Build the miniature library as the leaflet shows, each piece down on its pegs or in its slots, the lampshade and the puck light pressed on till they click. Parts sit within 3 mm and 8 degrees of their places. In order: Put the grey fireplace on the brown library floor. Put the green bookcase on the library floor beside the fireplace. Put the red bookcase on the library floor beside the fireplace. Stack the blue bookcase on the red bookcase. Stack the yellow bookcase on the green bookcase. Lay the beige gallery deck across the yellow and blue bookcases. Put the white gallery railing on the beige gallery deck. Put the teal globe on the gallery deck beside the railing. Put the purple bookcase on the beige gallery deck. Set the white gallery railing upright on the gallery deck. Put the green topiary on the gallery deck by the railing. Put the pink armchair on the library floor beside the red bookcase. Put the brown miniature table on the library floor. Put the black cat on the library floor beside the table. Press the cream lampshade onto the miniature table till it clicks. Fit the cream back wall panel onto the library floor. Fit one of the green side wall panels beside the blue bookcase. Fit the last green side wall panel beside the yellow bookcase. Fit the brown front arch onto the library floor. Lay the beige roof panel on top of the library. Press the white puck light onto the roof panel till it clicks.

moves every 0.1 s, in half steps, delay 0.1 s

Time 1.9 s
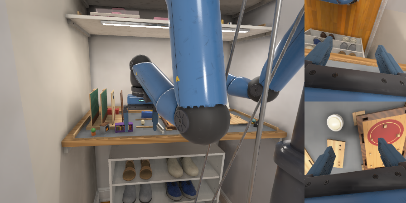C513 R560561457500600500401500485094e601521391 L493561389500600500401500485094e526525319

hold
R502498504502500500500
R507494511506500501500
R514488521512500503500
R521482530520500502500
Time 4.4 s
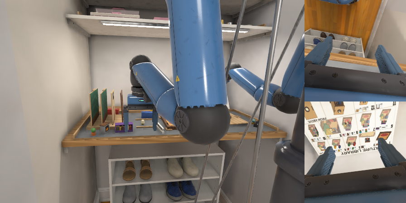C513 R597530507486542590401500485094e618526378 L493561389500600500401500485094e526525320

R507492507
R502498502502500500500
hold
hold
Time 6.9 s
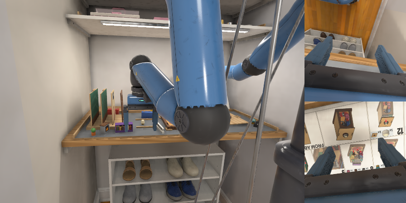C513 R599556541491578562401500485094e613498426 L493561389500600500401500485094e526525319

R494498483495486494500 L486496502504506500500
R493498475495478492500 L482494502504506500500
R493500469495474490500 L478494504504506500500
R493500469495470489500 L476494505506508501500
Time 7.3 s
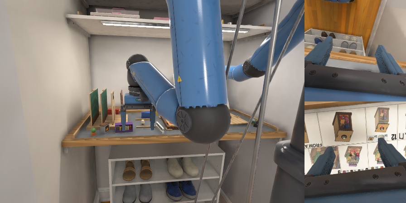C513 R598555538487580559404504474094e614501424 L490560389500600502401501488094e527525321

R492500467493470489500 L476494505506508501500
R490498467493470489500 L476494503504508500500
R490498467493470489500 L484496502
R493500469495472489500
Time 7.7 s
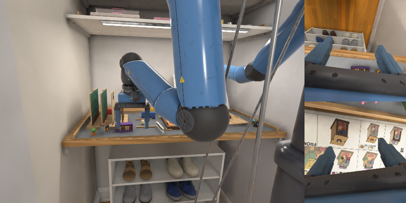C513 R596555530482584551413510452094e615504421 L484559390501600506400501494094e527526324

R496498480497482494500
hold
hold
L500500500
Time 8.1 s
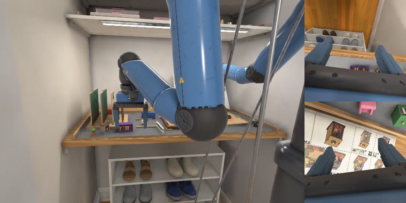C513 R594555526479586547421513440094e615506419 L484559390501600506400501495094e527526325

hold
R500500500 B501500500
B502500500
L500500500 B504500500
B506500500
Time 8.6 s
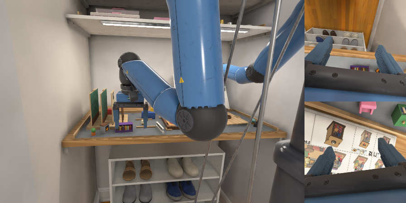C513 R594555526479586547421513440094e615506420 L484559391501600506400501495094e527526326

B508500500
B508500500
B509500500
B509500500
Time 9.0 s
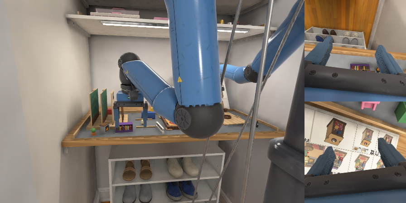C513 R594555530479586547421513440094e614506424 L483559394501600506400501495094e526526329

B510500500
B510500501
B509500501
B508500500
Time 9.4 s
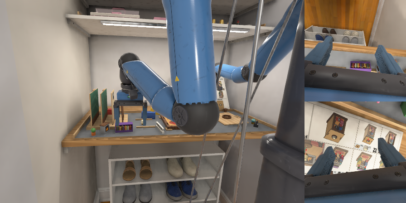C513 R593555534479586547421513440094e614506428 L482559398501600506400501495094e526526334

B508500500
B507500500
B505500500
B503500500
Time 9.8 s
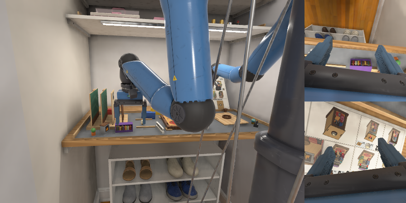C513 R593555537479586546421513440094e613506430 L482559401501600506400501495094e525526336

hold
L500500498502500500500
hold
B501500500
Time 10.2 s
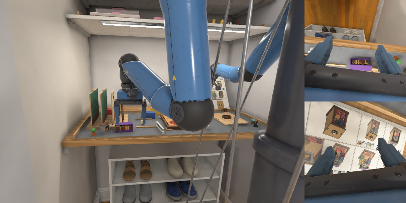C513 R592555538479586546421513440094e613506431 L482559402501600507400501495094e526526337

B502500500
B502500500
B503500500
B503500500
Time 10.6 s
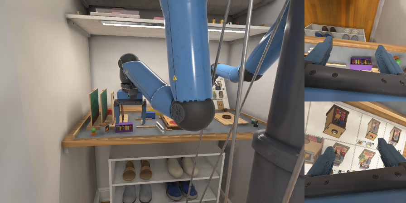C513 R592555538479586547421513440094e613506432 L482559403501600507400501495094e526526337

B503500500
B503500500
B504500500
B504500500
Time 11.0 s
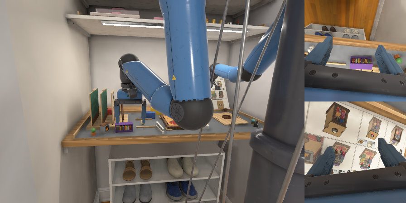C513 R592555540479586547421513440094e613506433 L481559404501600507400501495094e525526339

B505500500
B505500500
B505500500
B505500500
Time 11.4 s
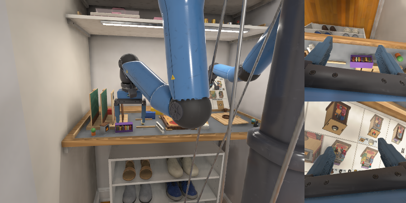C513 R592555542479586547421513440094e612506435 L481559406501600507400501495094e525526341

B505500500
B505500500
B505500500
B505500500
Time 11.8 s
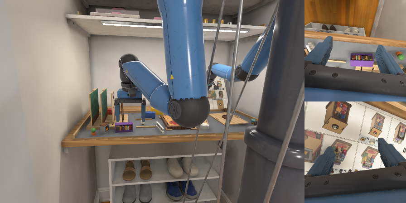C513 R592555544479586547421513441094e612506437 L481559408501600507400501495094e525526343

B505500500
B506500501
B506500501
B505500500
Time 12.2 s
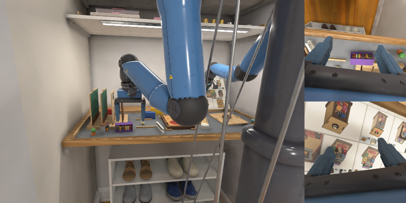C513 R591554545480586548420514441094e612506439 L480559410501600507400501495094e524526345

L501500506 B504500500
B504500500
B504500500
B504500500
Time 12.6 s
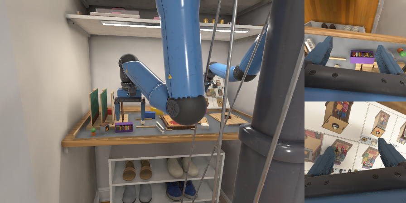C513 R591552547481585549420516442093e611507441 L480559412501600508400501495094e524526347

B504500500
B503500500
B502500501
B502500501
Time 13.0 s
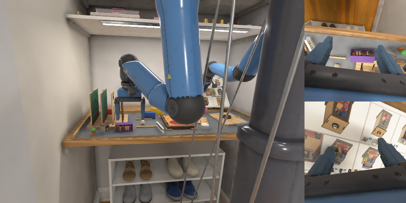C513 R591552549481585550420516442093e611507441 L480559413501600508400501495094e524526349

hold
B501500500
hold
hold
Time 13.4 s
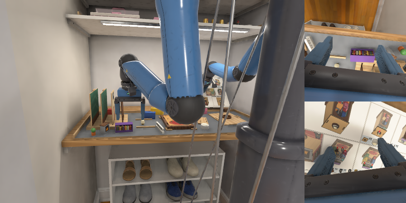C513 R591552549482585550420517442093e611507442 L480559413501600508400501495094e524526349

hold
R498506502498496498500
R497504490496492496500
R491500475490486497500
R487494453490480497500
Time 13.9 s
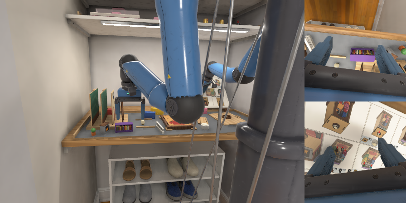C513 R591552548483585550421518441094e611509440 L480559415501600507400501494094e524526349

R485486437489476495500
R486484431489476491500
R489488439489480491500
R491492453491484495500
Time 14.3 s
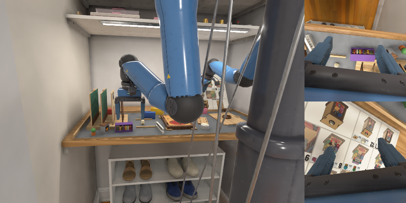C513 R588549534480590539434517427094e610514433 L480559414501600507400501494094e524526349

R493494471494488497500
R496496482496492496500
R497498490498496498500
hold
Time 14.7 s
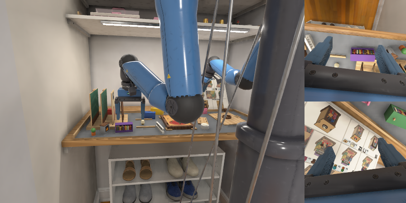C513 R587548528480592534440516422094e610515431 L480559415501600507400501494094e524526349

hold
hold
R500500498498496498500 L496502504
R500502496498490496500 L493502507500502500497
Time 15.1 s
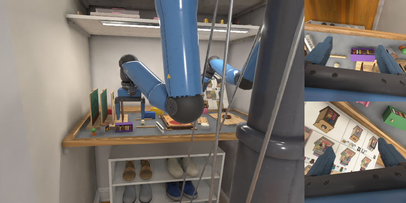C513 R587548527480592534440516422094e610515431 L480559415501600507400501494094e524526349

R499504492497484494500 L485502512500504500500
R498506486495480492496 L480502516500504500494
R498506484495474492500 L476504519500504502500
R496508482495472490494 L474504519500506502500
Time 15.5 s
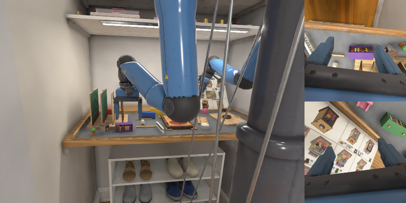C513 R587549526480594529450516415094e610514432 L477560417501600507400501497088e522527353

R496508480495472489500 L472504519500506500500
R498508480493470489500 L471504515500506500496
R498508482493470491500 L469504513502506502500
R496506484495470490495 L469504511504506502500
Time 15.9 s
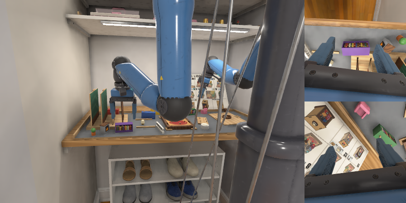C513 R586551521482596520472515405088e609514433 L471561421501600507400501501084e518528358

R496506484495470489500 L469504507506508499500
R498506482493472489500 L468502503510510499496
R498508482493472491500 L466502502510510499500
R498508482495470490496 L466502500508510499500
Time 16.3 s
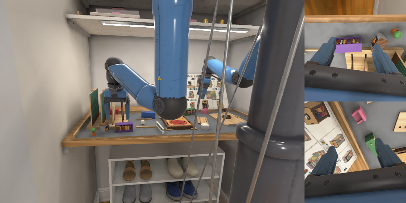C513 R585552518486598512495512401083e608513434 L463562423502599512400501508080e516528362

R498506482495470489500 L466502498508510499500
R498506482493472489500 L468500498510510499497
R498506482493472491500 L468500499510508501507
R498506484495472490497 L468500499508508501500
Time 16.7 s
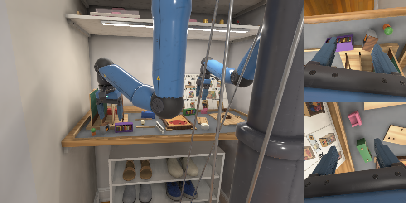C513 R585554514493600505519506402079e606512434 L456562423504598519401501516077e513529365

R500504486495474490500 L472500499508508499500
R501504488495480492500 L476500499506506499500
R499504490498486496500 L482502500504504500500
R499502494498490496500 L488500501502504500503
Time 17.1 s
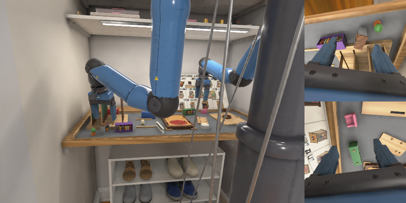C513 R585555510499600500539500408076e605512434 L449562423506597525402500522077e510529368

hold
L500500498500500500495
R502500500 L500500498
hold
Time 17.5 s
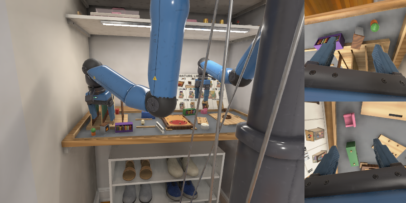C513 R585556510500600499542499409076e604512434 L448563423506597525403500523080e509529368

L500500500500500500505
hold
hold
hold
L500500502502500500495
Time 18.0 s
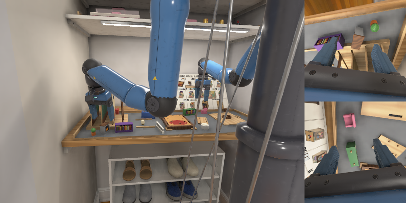C513 R585556510500600499542499409076e604512434 L448563423506597525403500523075e509529368

L499504506
L499510508504502500495
L497514512506504501500
L497518512506504499495
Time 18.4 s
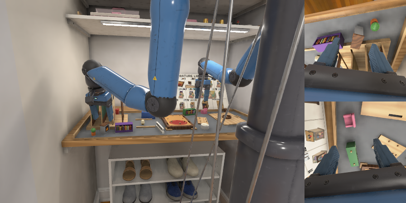C513 R585556510500600499542499409076e604512434 L448564424507596527403500524065e509529368

L499522512506504499500
L501524510504502500495
L503526508500500500500
L503526508500500500495
